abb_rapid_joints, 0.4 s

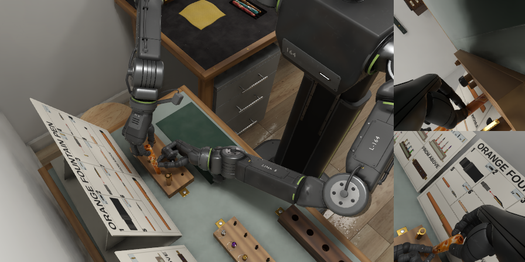R joints 109 36 -122 95 88 -40 42, 577 -113 154, -13 6 -99, 92 38 -10, 10, tips 12 28 104, 20 51 105, 5 51 105, -8 34 50, -17 33 45. L joints 57 21 -95 90 -53 -24 30, 556 -102 69, 96 -25 -14, 26 97 0, 0, tips 13 -35 103, 14 -47 105, 6 -37 58, -9 -35 51, -18 -33 46. Torso joints 745. Base. Camera 791 344 917, -37 -45 -81, -78 63 0
T_ROB_R: MoveAbsJ [108.9,36.0,-122.0,94.9,87.9,-39.9,41.9], vmax, fine, tool0;
T_ROB_R: g_MoveTo 9.7;
T_ROB_R: Set_thumb [12.2,28.4,104.0];
T_ROB_R: Set_index [19.8,50.6,104.5];
T_ROB_R: Set_middle [4.5,50.8,105.1];
T_ROB_R: Set_ring [-7.9,33.9,50.2];
T_ROB_R: Set_little [-17.3,32.8,45.4];
T_ROB_L: MoveAbsJ [56.7,21.4,-95.0,90.0,-53.1,-24.0,30.4], vmax, fine, tool0;
T_ROB_L: g_MoveTo 0.0;
T_ROB_L: Set_thumb [13.0,-35.3,102.8];
T_ROB_L: Set_index [13.9,-46.9,105.1];
T_ROB_L: Set_middle [5.7,-36.5,58.1];
T_ROB_L: Set_ring [-8.6,-35.0,51.2];
T_ROB_L: Set_little [-17.5,-33.5,46.4];
Set_torso [745.1];
Set_base [0.0,0.0,0.0];

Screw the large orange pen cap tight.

T_ROB_R: MoveAbsJ [111.6,19.3,-125.8,89.4,82.4,-70.5,107.5], vmax, fine, tool0;
T_ROB_R: g_MoveTo 0.0;
T_ROB_R: Set_thumb [13.9,41.6,99.9];
T_ROB_R: Set_index [18.8,45.2,102.8];
T_ROB_R: Set_middle [4.5,44.1,102.5];
T_ROB_R: Set_ring [-8.8,34.8,47.6];
T_ROB_R: Set_little [-17.3,33.7,43.9];
T_ROB_L: MoveAbsJ [56.4,21.0,-94.4,88.7,-54.2,-23.3,31.3], vmax, fine, tool0;
T_ROB_L: Set_thumb [13.4,-39.2,100.9];
T_ROB_L: Set_index [14.8,-40.6,103.1];
T_ROB_L: Set_middle [5.7,-36.5,58.2];
T_ROB_L: Set_little [-17.2,-33.5,46.5];
Set_torso [746.8];
